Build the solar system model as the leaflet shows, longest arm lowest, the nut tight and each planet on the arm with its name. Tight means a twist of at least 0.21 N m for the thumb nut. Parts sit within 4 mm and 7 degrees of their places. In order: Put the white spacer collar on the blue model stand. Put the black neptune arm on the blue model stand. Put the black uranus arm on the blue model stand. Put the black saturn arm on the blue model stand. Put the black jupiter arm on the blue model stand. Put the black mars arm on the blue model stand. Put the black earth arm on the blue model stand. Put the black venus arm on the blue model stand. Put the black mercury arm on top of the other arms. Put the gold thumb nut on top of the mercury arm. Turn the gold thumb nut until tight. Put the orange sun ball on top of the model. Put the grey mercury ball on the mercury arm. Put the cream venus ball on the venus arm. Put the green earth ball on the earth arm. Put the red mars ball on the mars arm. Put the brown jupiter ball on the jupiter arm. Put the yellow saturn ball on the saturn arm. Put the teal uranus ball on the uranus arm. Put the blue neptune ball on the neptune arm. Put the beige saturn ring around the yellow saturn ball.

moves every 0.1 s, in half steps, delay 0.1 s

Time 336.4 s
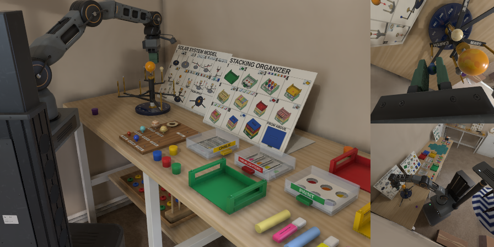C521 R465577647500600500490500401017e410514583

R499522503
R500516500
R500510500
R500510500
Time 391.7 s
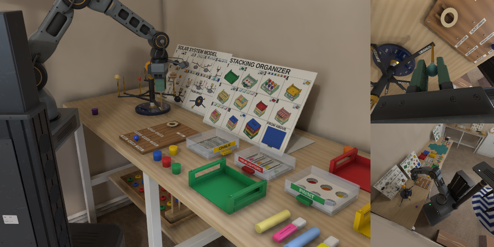C521 R478591583500600500490500400020e411497554

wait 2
R500502500
R500504500
R500506500
hold
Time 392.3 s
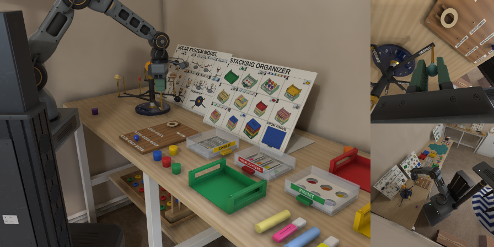C521 R478592583500600500490500400020e411498554

R498504501
R498504501
R500506500
R500506500
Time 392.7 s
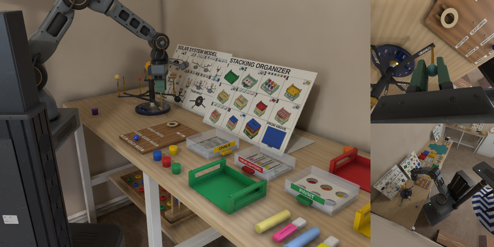C521 R478592583500600500490500400020e411498554

R500504500
R500506500
R500508500
hold
